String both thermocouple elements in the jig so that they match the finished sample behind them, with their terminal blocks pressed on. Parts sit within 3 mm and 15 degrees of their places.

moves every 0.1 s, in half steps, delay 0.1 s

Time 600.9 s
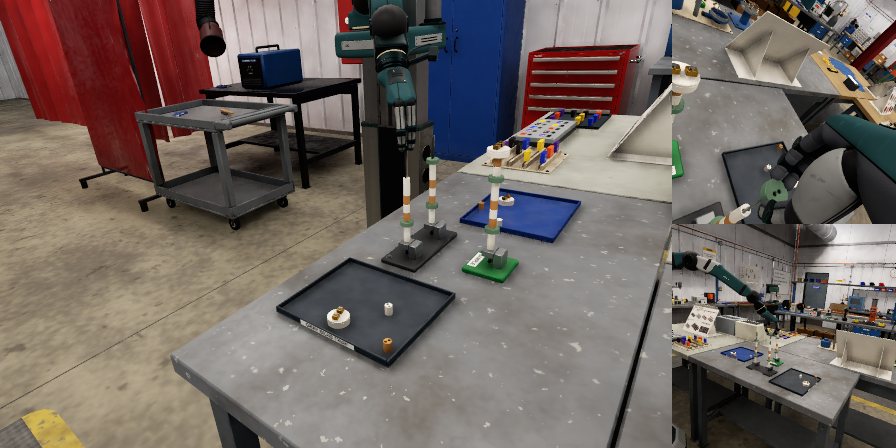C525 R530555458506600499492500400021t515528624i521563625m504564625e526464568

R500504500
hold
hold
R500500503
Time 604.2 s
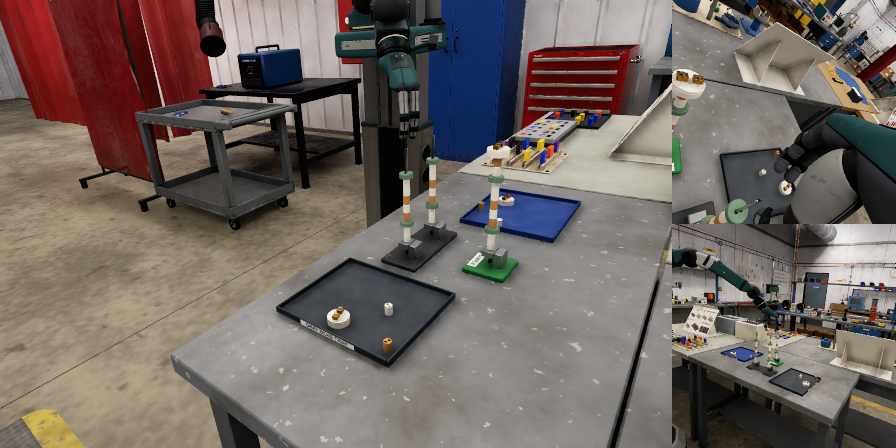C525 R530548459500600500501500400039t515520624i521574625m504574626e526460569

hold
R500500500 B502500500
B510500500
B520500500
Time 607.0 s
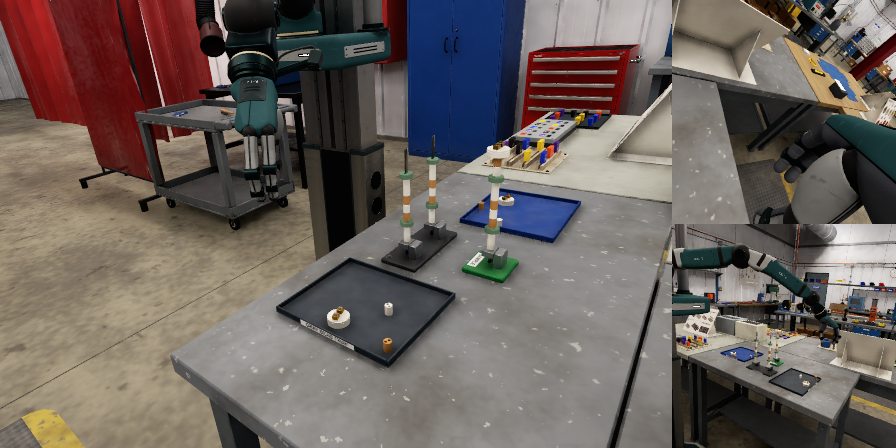C525 R476548389500600500500500400039t515520624i521574625m504574626e472459499

R552500522500492500500
R566498527500490500500i500499500m500499499
R575498530500488500500
R580500533500488500500t500501500m500499500
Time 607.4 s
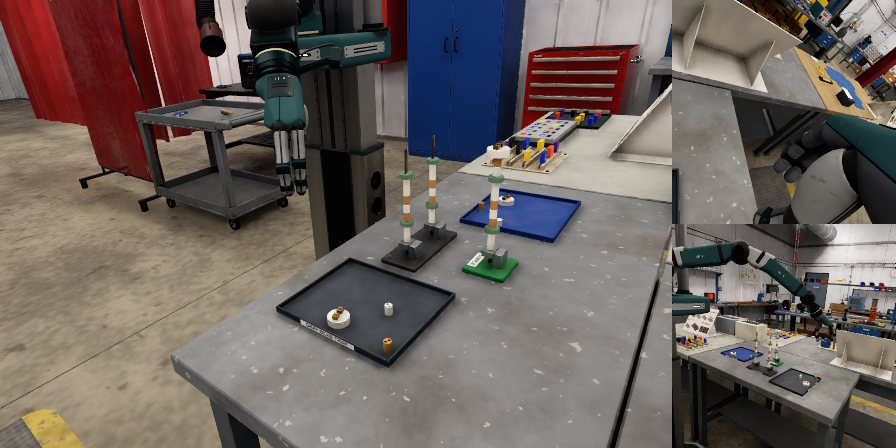C525 R488548394500600500507500400039t515520624i521574625m504574625e478453501

R582502535500488500500
R585500535500488500500i500499500
R583500536501486499500
R582500537500486500500m500499500
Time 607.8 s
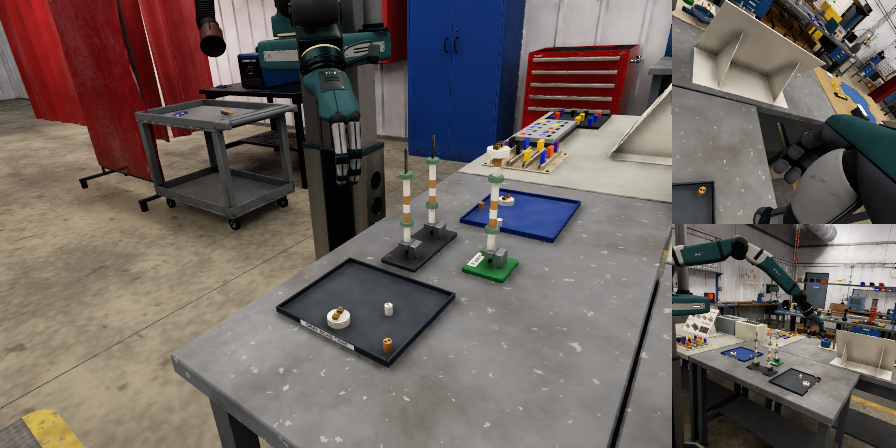C525 R505548401500600499516499401037t516521624i521573625m504573625e486448504

R580500542500486500500
R577498545500486500500
R576498549503488500500
R577498550501488499500
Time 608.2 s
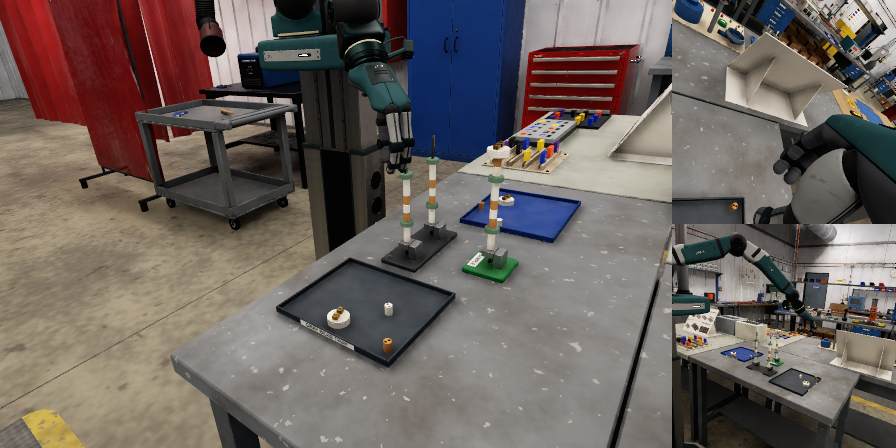C525 R522548411500600499527500404037t516521624i521572625m504572625e493444508

R576500552500486500500
R573500552500486500500
R572500553500486500500t500504500i500497500m500498500
R572500556500486500500t499500500i499500500m500499500
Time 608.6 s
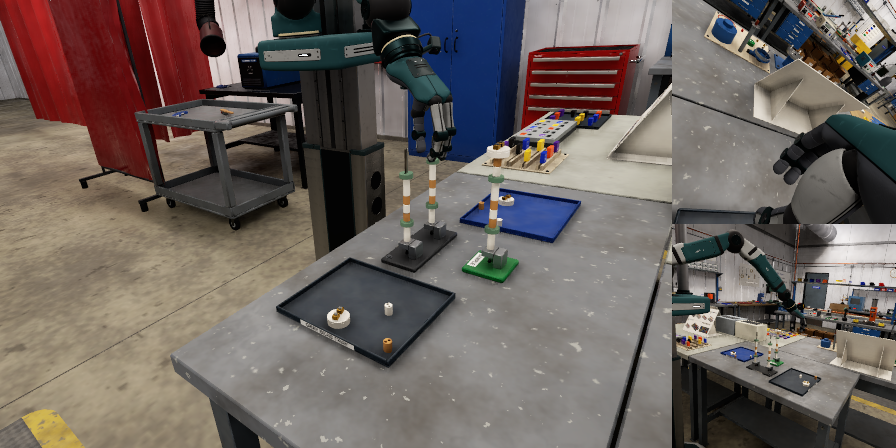C525 R538548421500600500536500407036t516521624i521572625m504572625e500440512

R570498557500486500500t500504500i500497500m500498500
R569498561503486500500t499500500i500501500m500501500
R565500563500486500500m500501500
R562500566500486500500t500499500i500501500m500501500
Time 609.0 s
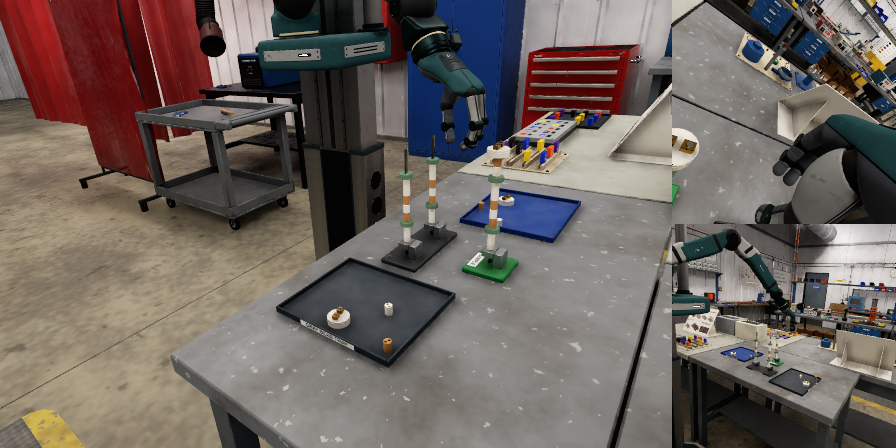C525 R552548434500600500546500411033t515523624i521571625m504571625e506436517

R560500567500486500500
R560500570500486500500t500501500m500499500
R559502571501486501500t500501500i500499500
R556500571501486501500
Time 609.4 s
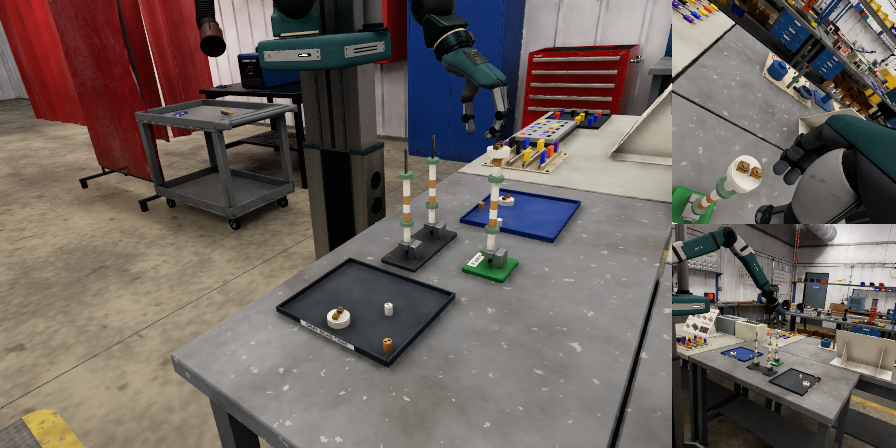C525 R565548448500600499556499417033t515523624i521571625m504571625e512433523

R553498574500486500500
R550500577500486500500
R549498578500484500500
R547498580500484500500
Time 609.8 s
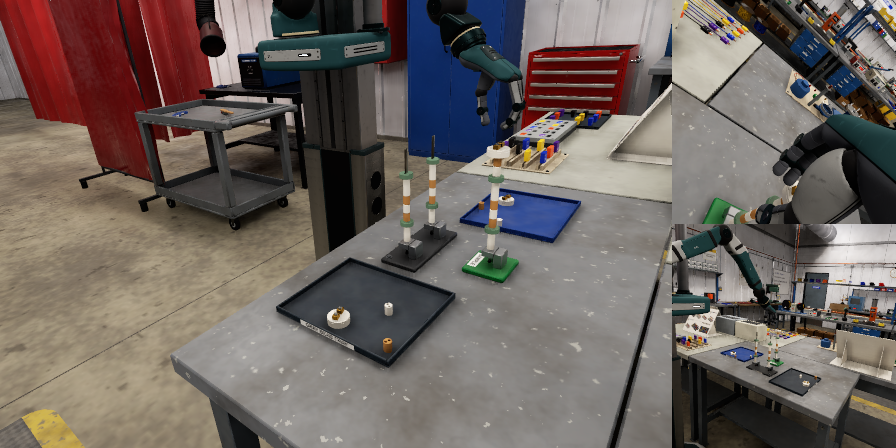C525 R576548464500600500565500424032t515524624i521571625m504571625e517430530

R545500580500486500500i500499500m500499500
R543504581501486499500
R542518577500486500500
R538536570501486501500
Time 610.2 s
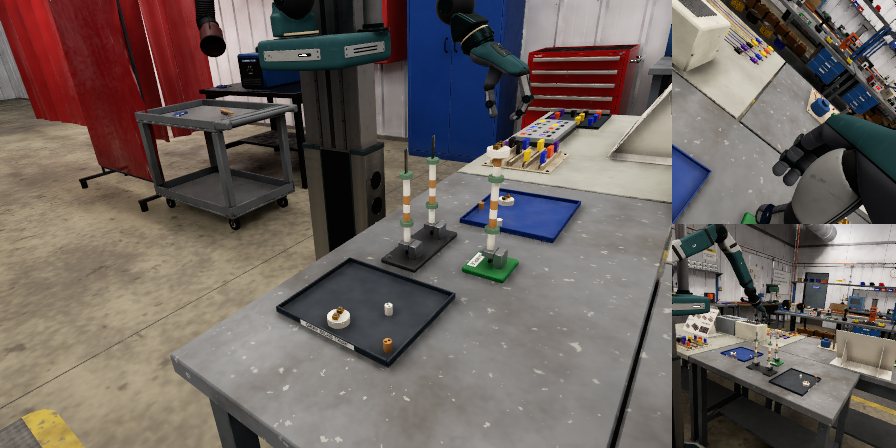C525 R585548480501600499573499432031t515523624i521570625m504570625e521428536

R526558550501490501500t500501500
R517576528500494500500t500501500
R507586513t500504499i500497499m500498499
R501588504t500501500i500499500m500499500
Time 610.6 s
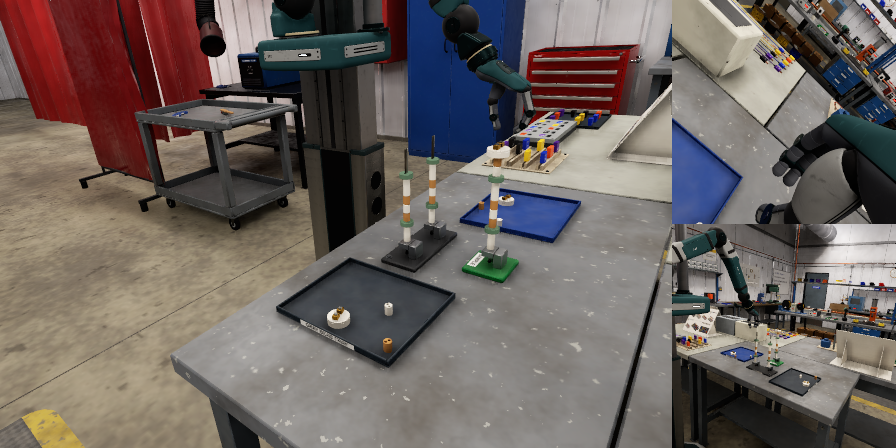C525 R590562489500600500577500437030t515524624i521570625m504570625e529438535

R500586500
R499586501i500502500m500501500
R499588501i500500501m499500500
R500586500i500499500m499500500
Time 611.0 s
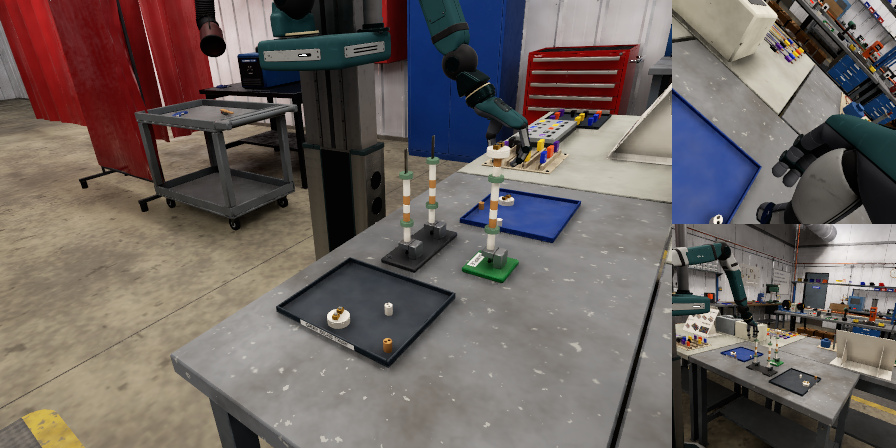C525 R590581490500600500577500437029t515525624i521569625m504569625e534453531

R499576501i500499500m500499500
R499564501t500501500i500499500m501500500
R499546501
R499530501
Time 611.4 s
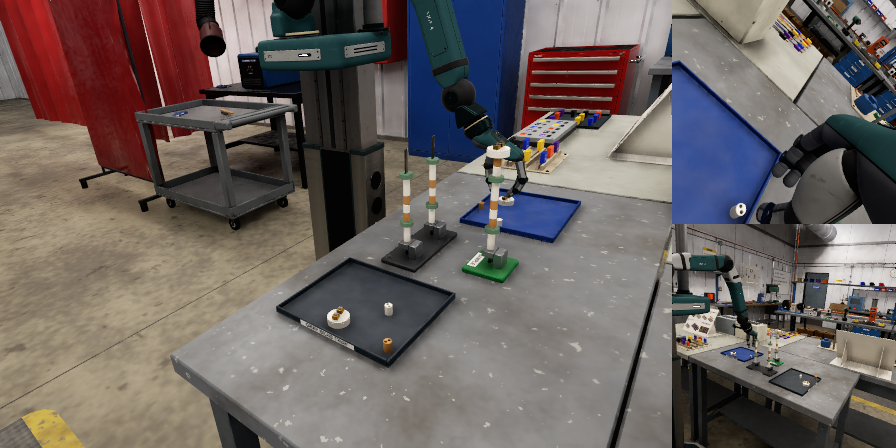C525 R590597490500600500577500437028t515525624i521568626m504569625e537465529

R499514501
Rt500499500
hold
R499500499
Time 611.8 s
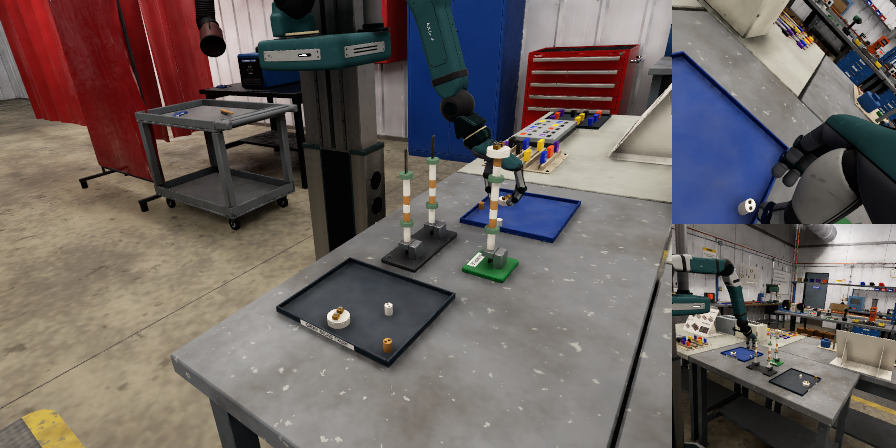C525 R590600490500600500577500437028t515525624i521568626m505569625e537467528

R499502499m500499500
R500506500t500501500
R500510500t500501500i500499500m499500500
R500516500t500504499i500496499m500499500
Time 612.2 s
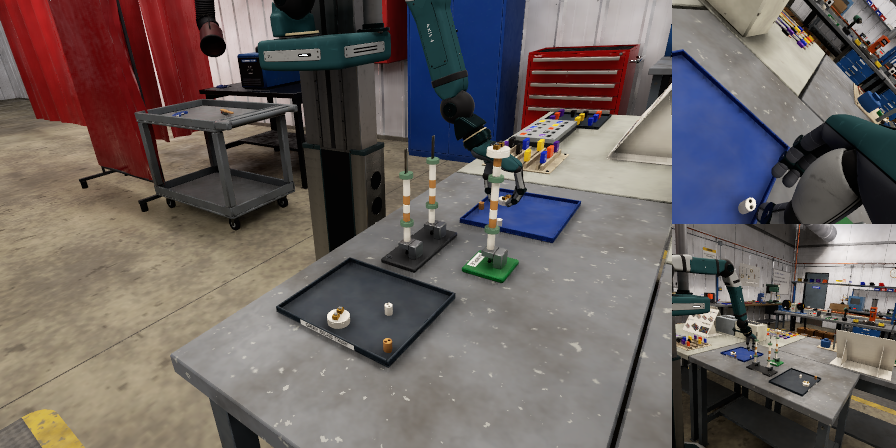C525 R590601490500600500577500437027t515526624i521568626m504568625e537468528

R500522497t500500501i500498500m499500500
R499526499t500503499i500497499m500499499
R499528499t500499500i500501500m500501500
R500530500t500503499i500498499m500498500
